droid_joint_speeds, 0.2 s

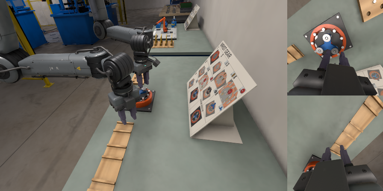R joints -19 5 -10 112 33 -93 23, 311 -248 119, 0 0 -100, -71 -70 0, 32. L joints 0 -3 -24 90 -76 -92 -119, 316 20 104, 1 -1 -100, 62 79 -1, 32. Torso joints 680. Base. Camera 467 -615 506, -19 78 -59, 98 18 -7

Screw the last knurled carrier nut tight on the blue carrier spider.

[0.00, 0.00, -0.02, 0.00, 0.00, 0.00, 0.01, 0.66, -0.70, -0.20, 0.59, 0.84, 0.61, -0.43, -0.45, 0.66, -0.001, 0.000, 0.000, 0.00]
